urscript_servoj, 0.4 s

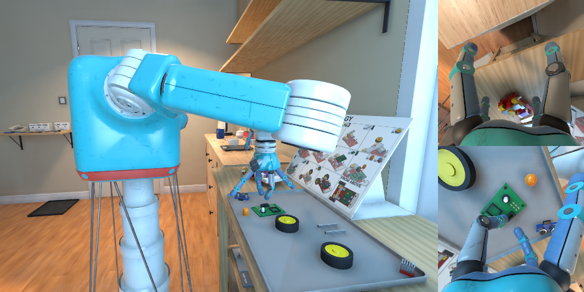R joints 63 54 -69 123 75 -87 -10, 360 -193 858, 0 0 -100, -1 100 0, 19, tips 0 -16 124, 96 0 109, 0 16 123, -95 0 110. L joints 76 49 -70 77 -93 87 58, 551 258 913, 0 0 -100, 96 27 0, 126, tips 0 73 123, 72 0 123, 0 -73 123, -72 0 123. Torso joints 431. Base. Camera 63 -761 1111, 27 95 -17, 96 -27 -1
servoj([1.0943, 0.9466, -1.2052, 2.1511, 1.3055, -1.5232, -0.1749]) # right
rq_move(217) # right
set_thumb([0.000, -0.016, 0.124]) # right
set_index([0.096, 0.000, 0.109]) # right
set_middle([0.000, 0.016, 0.123]) # right
set_ring([-0.095, 0.000, 0.110]) # right
servoj([1.3312, 0.8604, -1.2148, 1.3424, -1.6155, 1.5180, 1.0167]) # left
rq_move(0) # left
set_thumb([0.000, 0.073, 0.123]) # left
set_index([0.072, 0.000, 0.123]) # left
set_middle([0.000, -0.073, 0.123]) # left
set_ring([-0.072, 0.000, 0.123]) # left
set_torso([0.431])
set_base([0.000, 0.000, 0.0000])

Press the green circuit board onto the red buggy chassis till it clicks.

servoj([1.0704, 0.9322, -1.2255, 2.1317, 1.2676, -1.5035, -0.1824]) # right
set_index([0.096, 0.000, 0.108]) # right
set_ring([-0.097, 0.000, 0.108]) # right
set_ring([-0.073, 0.000, 0.123]) # left
set_base([0.000, 0.000, 0.0004])
